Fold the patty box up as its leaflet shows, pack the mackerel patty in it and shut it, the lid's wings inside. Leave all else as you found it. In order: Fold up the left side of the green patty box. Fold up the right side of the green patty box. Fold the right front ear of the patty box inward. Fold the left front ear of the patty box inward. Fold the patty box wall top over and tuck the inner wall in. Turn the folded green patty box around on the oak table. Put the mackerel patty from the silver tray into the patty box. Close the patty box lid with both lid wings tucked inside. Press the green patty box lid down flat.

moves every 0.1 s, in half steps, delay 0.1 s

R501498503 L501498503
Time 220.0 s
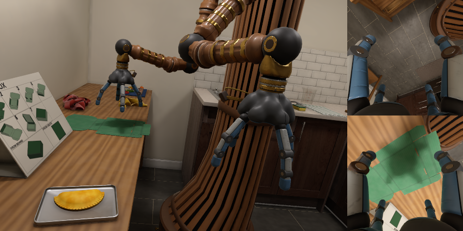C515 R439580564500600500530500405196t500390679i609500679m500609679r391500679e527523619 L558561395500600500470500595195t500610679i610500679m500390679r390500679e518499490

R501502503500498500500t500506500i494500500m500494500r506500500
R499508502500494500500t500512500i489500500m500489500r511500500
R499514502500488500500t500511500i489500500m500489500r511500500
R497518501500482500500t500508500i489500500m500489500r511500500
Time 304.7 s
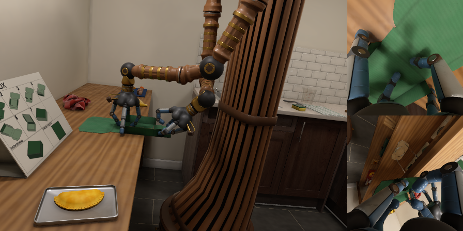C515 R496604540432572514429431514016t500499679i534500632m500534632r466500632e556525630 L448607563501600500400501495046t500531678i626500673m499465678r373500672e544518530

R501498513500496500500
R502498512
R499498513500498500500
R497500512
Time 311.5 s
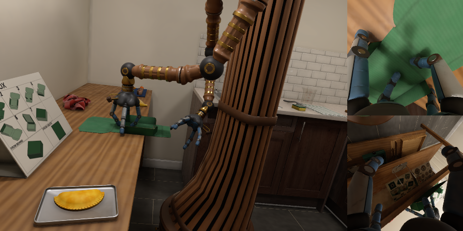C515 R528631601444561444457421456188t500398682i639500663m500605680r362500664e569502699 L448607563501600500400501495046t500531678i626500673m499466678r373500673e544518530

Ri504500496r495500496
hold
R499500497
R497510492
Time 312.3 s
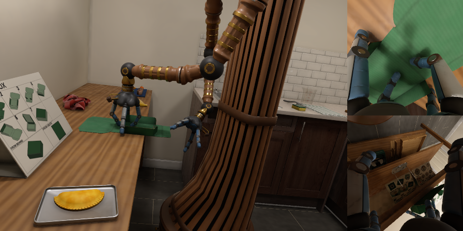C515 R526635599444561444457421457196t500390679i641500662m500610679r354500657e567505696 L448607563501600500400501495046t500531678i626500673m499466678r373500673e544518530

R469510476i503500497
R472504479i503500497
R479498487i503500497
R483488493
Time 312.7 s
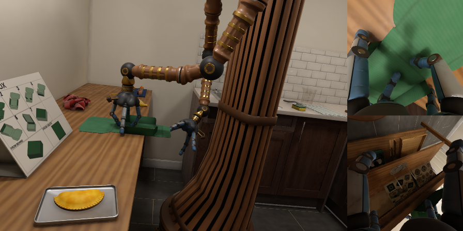C515 R519637594444561444457421456196t500390679i638500664m500610679r354500657e564509691 L448607563501600500400501495046t500531678i626500673m499466678r373500673e544518530

R489478495i505500496e520490509
R499472497501502498500i506500495
R503472497502504496500
R504470495503504497500i505500496m500500499
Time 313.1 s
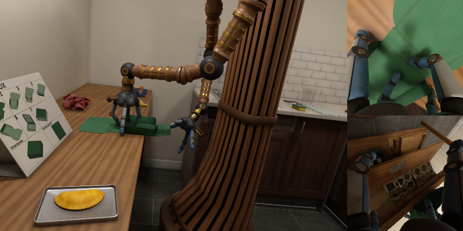C515 R517633593444562445456422456196t500390679i639500663m500609679r354500657e568507693 L448607563501600500400501495046t500531678i626500673m499466678r373500673e544518530

R502470494503506497500i505500496
R505468489504512495500i505500496e553488492
R509466480508518492500i503500497m501503499
R508464475508520490500
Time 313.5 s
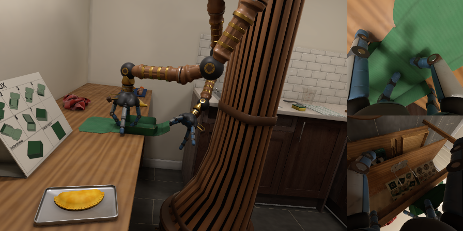C515 R517627592443566450451424457196t500390679i644500660m500607679r354500657e579504692 L448607563501600500400501495046t500531678i626500673m499466678r373500673e544518530

R506464470506522490500m501503499
R506466470507524488500m500503499 L505514498
R505470472509522489500
R503484482505512493500
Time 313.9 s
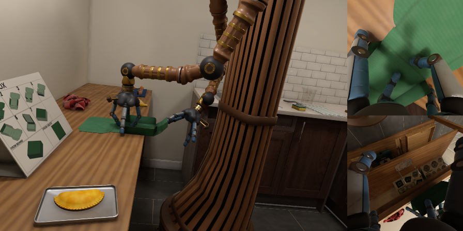C515 R519620587442573463438432462196t500390679i646500658m501608679r354500657e589503688 L448607563501600500400501495046t500531678i626500673m499466678r373500672e544518530

R503496493
Rm499503499
R500500500
Rm499503499
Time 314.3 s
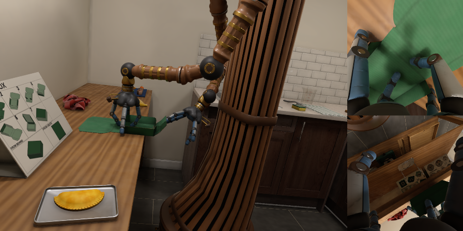C515 R520618585443575468434434464196t500390679i646500658m501610679r354500657e589504686 L448607563501600500400501495046t500531678i626500673m499466678r373500672e544518530

hold
hold
R498500499
hold
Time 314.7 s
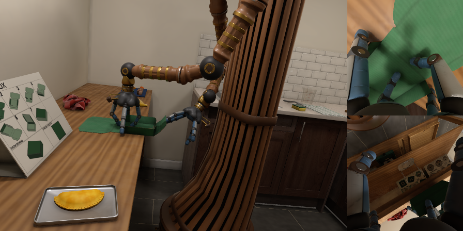C515 R519618585443575468434434464196t500390679i646500658m501610679r354500657e589504686 L448607563501600500400501495046t500531678i626500673m499466678r373500672e544518530

hold
R500496496501502498500m499501499
R491482485502508494500t500506500m499494500
R484468471505516493500t500512500m500488500
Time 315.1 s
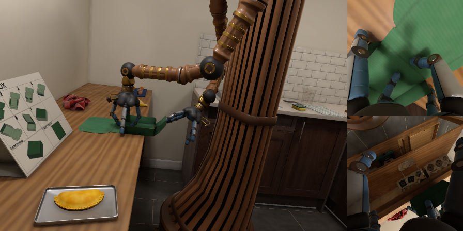C515 R519617584443576469433435464196t500391679i646500658m500609679r354500657e589504685 L448607563501600500400501495046t500531678i626500673m499466678r373500672e544518530

R481464464506520490500t500511500m500488500
R482464460505520487500t500508499m500490499e489524463
R479464461504520486500t500506499m500490499
R477464462504522486500t500505500m500490500
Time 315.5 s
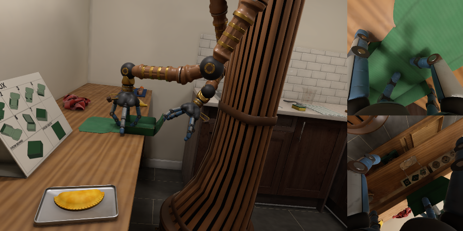C515 R515610577445581480424442472168t500404679i646500658m500591679r354500657e588509678 L448607563501600500400501495046t500531678i626500673m499466678r373500672e544518530

R473466465505522487500t500506500m500489500
R472468464505520487500t500508500m500488500
R468470463504520486500t500509500m500489500
R466474466501522487500t500509500m500488500
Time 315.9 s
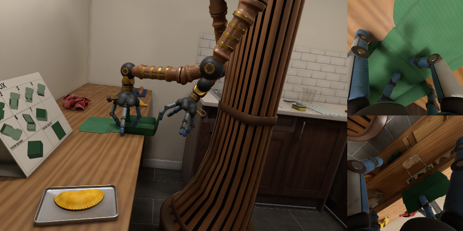C515 R510604572450586489416449482146t500411679i646500658m500577679r354500657e586513669 L448607563501600500400501495046t500531678i626500673m499466678r373500672e544518530

R465474470501520487500t500509500m500488500
R466474477502516490500t500509500m500488500
R468480484500508494500t500509500m500488500
R468486493t500509500m500488500
